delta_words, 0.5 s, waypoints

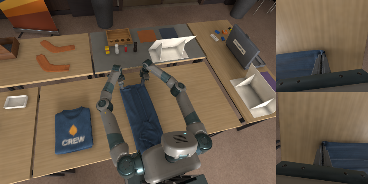R 127 1224 800, -8 99 -14, 28 -11 -95, 4. L -67 1226 750, 15 99 -8, -28 12 95, 4. Base. Camera 1253, 6 86 50, 100 -7 0

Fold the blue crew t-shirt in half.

R right 4 up 32 near 10 tipaway 1 close 4 L right 2 up 32 near 8 tipaway 1 open 2 B500500500
